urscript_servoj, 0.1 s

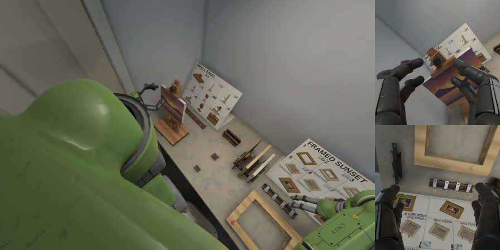R joints 17 -23 66 69 122 145 16, 436 -303 181, 0 0 -100, 0 100 0, 126, tips 18 -74 147, 18 74 147, -18 74 147, -18 -74 147. L joints 82 -26 53 88 117 -113 19, 373 495 376, 98 -10 -18, -20 -72 -66, 49, tips 18 33 147, 18 -32 146, -18 -33 147, -18 34 147. Torso joints 843. Base. Head 42 55. Camera 85 48 859, 42 38 -82, 66 -75 0
servoj([0.2902, -0.4078, 1.1484, 1.2035, 2.1319, 2.5329, 0.2710]) # right
rq_move(0) # right
set_thumb([0.018, -0.074, 0.147]) # right
set_index([0.018, 0.074, 0.147]) # right
set_middle([-0.018, 0.074, 0.147]) # right
set_ring([-0.018, -0.074, 0.147]) # right
servoj([1.4301, -0.4544, 0.9248, 1.5359, 2.0404, -1.9709, 0.3397]) # left
rq_move(155) # left
set_thumb([0.018, 0.033, 0.147]) # left
set_index([0.018, -0.032, 0.146]) # left
set_middle([-0.018, -0.033, 0.147]) # left
set_ring([-0.018, 0.034, 0.147]) # left
set_torso([0.843])
set_base([0.000, 0.000, 0.0000])
set_head([0.7260, 0.9651])

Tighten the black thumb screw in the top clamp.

halt
